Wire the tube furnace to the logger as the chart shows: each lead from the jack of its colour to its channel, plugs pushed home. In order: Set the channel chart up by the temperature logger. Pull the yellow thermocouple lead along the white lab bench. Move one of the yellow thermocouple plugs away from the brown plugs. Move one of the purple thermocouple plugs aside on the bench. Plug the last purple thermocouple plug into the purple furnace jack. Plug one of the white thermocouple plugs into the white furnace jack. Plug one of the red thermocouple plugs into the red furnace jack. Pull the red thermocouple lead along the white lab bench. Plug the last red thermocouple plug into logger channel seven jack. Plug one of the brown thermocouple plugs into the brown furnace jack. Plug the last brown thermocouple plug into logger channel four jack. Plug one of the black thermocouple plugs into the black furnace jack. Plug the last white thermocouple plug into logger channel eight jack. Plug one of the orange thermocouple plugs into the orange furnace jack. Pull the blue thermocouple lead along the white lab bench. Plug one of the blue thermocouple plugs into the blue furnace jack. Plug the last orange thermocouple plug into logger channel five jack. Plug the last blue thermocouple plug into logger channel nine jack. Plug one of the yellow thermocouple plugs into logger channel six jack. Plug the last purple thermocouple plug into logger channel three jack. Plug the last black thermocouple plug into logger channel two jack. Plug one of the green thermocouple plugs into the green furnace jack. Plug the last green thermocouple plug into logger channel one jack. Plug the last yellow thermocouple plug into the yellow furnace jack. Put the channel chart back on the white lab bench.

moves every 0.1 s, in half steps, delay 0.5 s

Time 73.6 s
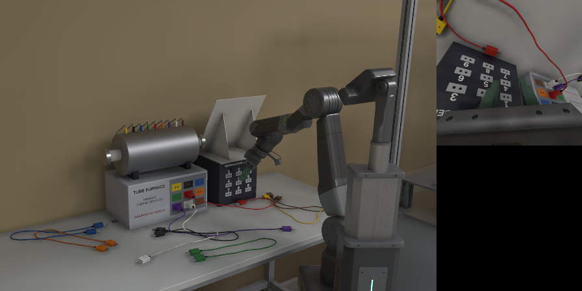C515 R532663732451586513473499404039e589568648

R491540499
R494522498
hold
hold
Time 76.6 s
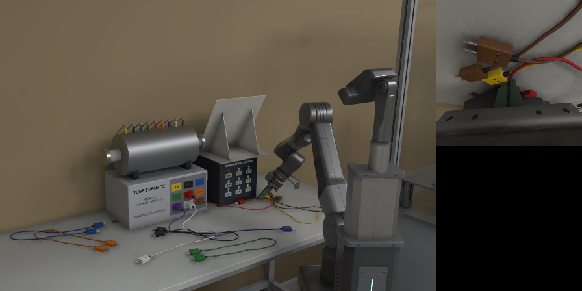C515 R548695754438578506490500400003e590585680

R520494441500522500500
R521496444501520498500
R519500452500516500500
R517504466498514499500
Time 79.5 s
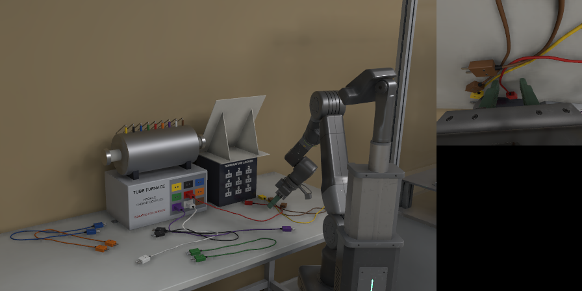C515 R559691730445580524460500408039e596570656

R420474529497496493500
R408518532500496497500
R421554527500496500500
R443568518500498500500
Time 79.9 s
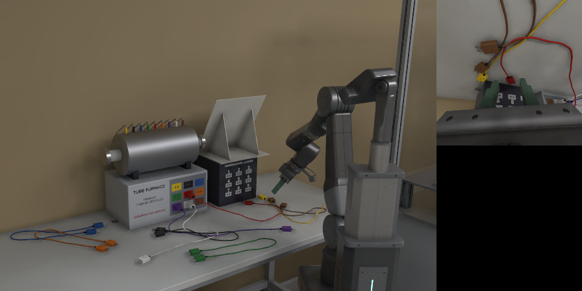C515 R561670729450584522460500408039e598565641

R466568510
R481554506
R493536503
R498522499
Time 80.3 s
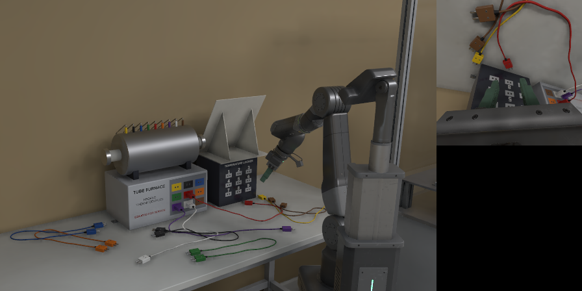C515 R545668735453586519463500407039e591568648

hold
R501502498
hold
hold
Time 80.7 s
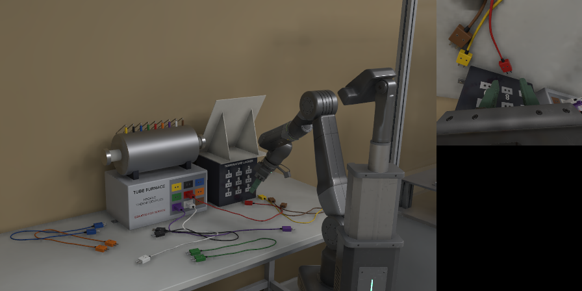C515 R538681737453587518464500407039e585572656

R502502501500494500500
R502508504500488500500
R501518508500480500500
R500524510500472500500
R496532509500472500500
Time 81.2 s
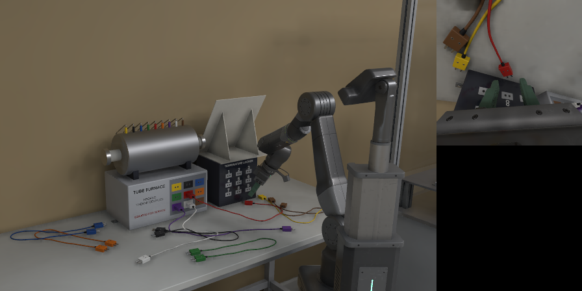C515 R538683737453586518464500407039e585572657

R493534507500478500500
R493532503500488500500
R497524500500494500500
R497514500
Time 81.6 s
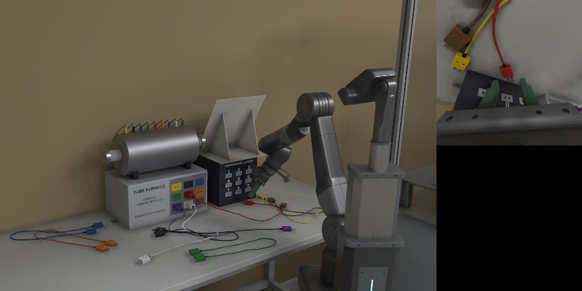C515 R538686738452587513474500403039e584575663

R497508500
hold
hold
R501498498500500500461
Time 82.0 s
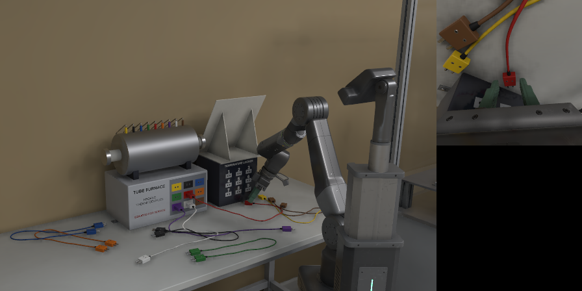C515 R536693740450587506488500401039e582579669

hold
hold
hold
hold
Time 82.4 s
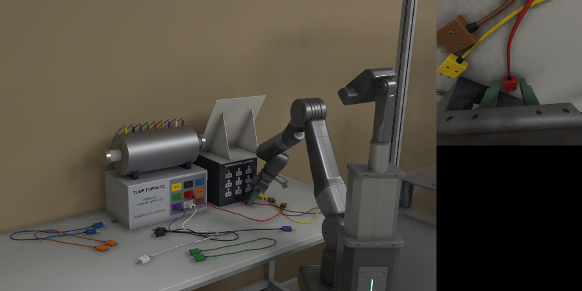C515 R536695740450587506488500401039e581580670

hold
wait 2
R504488498
R510474497500502500500
R514446495
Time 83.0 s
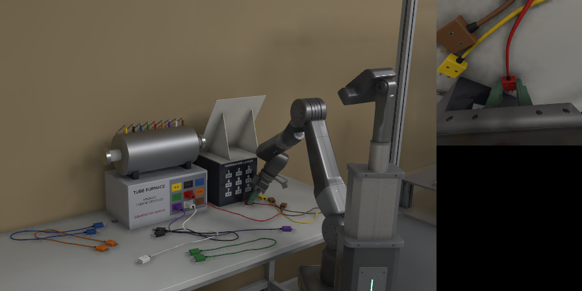C515 R536695740451587505488500401024e581580670

R519420491500504500500
R520396482500512500500
R519388470500520500500
R509402447500536500500
R497428429500552500500
R483464421500556500500
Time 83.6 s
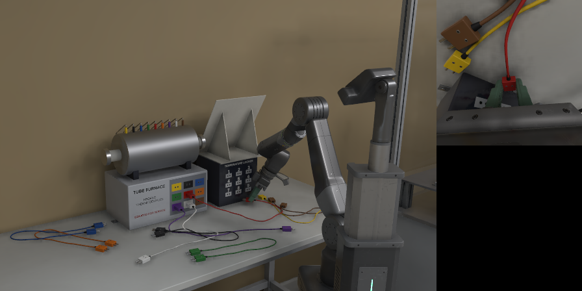C515 R537687740451587506487500401024e584575664

R476492424500554500500
R474510434500550500500
R471518447500544500500
R463536473499540502500
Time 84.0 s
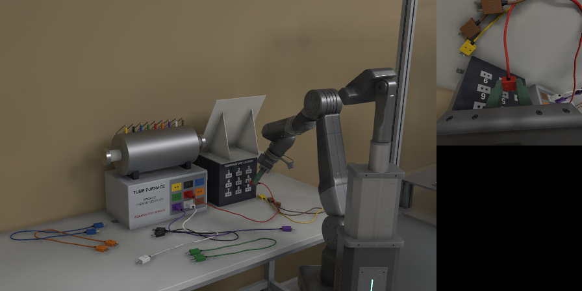C515 R540666732453587516467500406024e592566642

R456556500500534503500
R455568529499522502500
R458568548499512502500
R465556556
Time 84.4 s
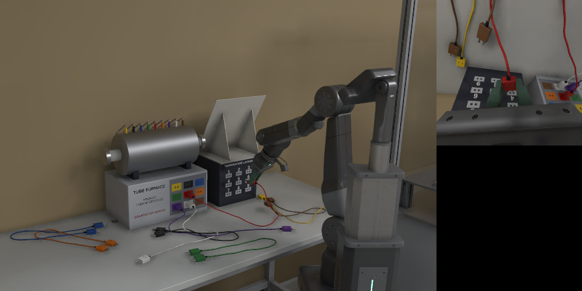C515 R535664717463587533434501425024e594563629

R471540551502504501500
R480520538
R486506522
R493498510
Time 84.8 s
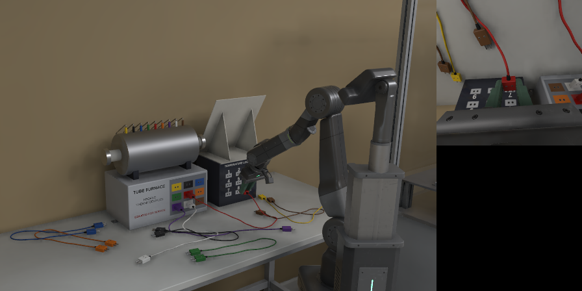C515 R526676719470587540420500440024e581567639

hold
hold
hold
hold
